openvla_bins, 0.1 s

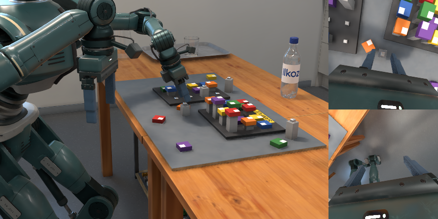R -135 -5 967, 0 94 35, -21 34 -92, 110. L 69 -47 1520, 35 83 44, 31 34 -89, 43. Base. Camera 1308, 0 -94 -35

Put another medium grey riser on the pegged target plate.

128 128 128 128 128 128 255 128 133 130 128 128 128 101 128 128 128
